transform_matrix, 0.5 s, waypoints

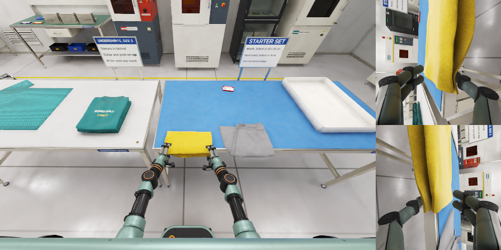R 549 -125 20, 89 26 -36, 37 0 93, 55, tips 0 -36 146, 12 36 146, -12 36 147. L 563 118 23, 90 -26 -36, -37 1 -93, 55, tips 0 36 145, 12 -36 147, -12 -36 147. Base. Head 0 50. Camera 129 0 781, 64 0 -77, 0 -100 0
right matrix: -0.245 0.374 0.895 0.549 0.964 -0.001 0.265 -0.125 0.100 0.928 -0.360 0.020; gripper: 0.055; thumb: 0.000 -0.036 0.146; index: 0.012 0.036 0.146; middle: -0.012 0.036 0.147
left matrix: -0.239 -0.373 0.897 0.563 -0.967 0.005 -0.255 0.118 0.091 -0.928 -0.362 0.023; gripper: 0.055; thumb: 0.000 0.036 0.145; index: 0.012 -0.036 0.147; middle: -0.012 -0.036 0.147
base: 0.000 0.000 0.000
head: 0.001 0.874

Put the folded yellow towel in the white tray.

right matrix: -0.246 0.372 0.895 0.548 0.965 0.007 0.262 -0.124 0.091 0.928 -0.361 0.027; gripper: 0.050; thumb: 0.000 -0.036 0.145; index: 0.012 0.033 0.147; middle: -0.012 0.034 0.146
left matrix: -0.239 -0.373 0.896 0.564 -0.967 0.006 -0.255 0.118 0.090 -0.928 -0.362 0.027; gripper: 0.052; thumb: 0.000 0.035 0.145; index: 0.012 -0.034 0.147; middle: -0.012 -0.034 0.147
base: -0.001 0.000 0.000
